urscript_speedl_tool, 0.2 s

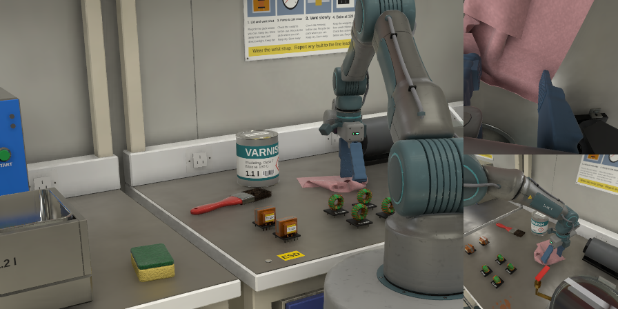R 290 477 1688, -1 100 5, -15 -5 99, 90. Camera 490, -1 24 97, 100 4 0

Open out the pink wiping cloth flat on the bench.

speedl(in_tool([0.007, 0.013, -0.130, 0.01, 0.00, 0.05]), a=5)
rq_move(0)
